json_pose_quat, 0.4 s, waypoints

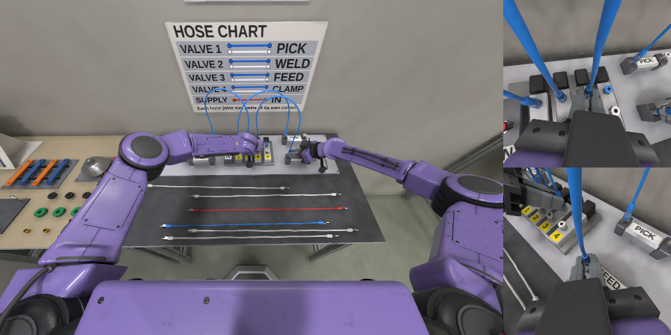R 635 -188 80, 47 56 -68, 77 -63 1, 13. L 697 -25 86, 69 -24 -68, -33 -94 0, 13. Base. Head 0 54. Camera 119 1 685, 58 0 -81, 0 -100 0
{"right": {"position": [0.635, -0.188, 0.080], "rotation": [0.167, -0.828, -0.395, -0.360], "gripper": 0.013}, "left": {"position": [0.697, -0.025, 0.086], "rotation": [0.066, 0.905, -0.153, 0.392], "gripper": 0.013}, "base": [0.000, 0.000, 0.000], "head": [0.001, 0.950]}

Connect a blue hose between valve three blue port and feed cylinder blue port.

{"right": {"position": [0.634, -0.189, 0.080], "rotation": [0.170, -0.830, -0.399, -0.350], "gripper": 0.026}, "left": {"rotation": [0.066, 0.908, -0.157, 0.382], "gripper": 0.026}, "base": [0.000, 0.000, 0.001], "head": [-0.001, 0.948]}
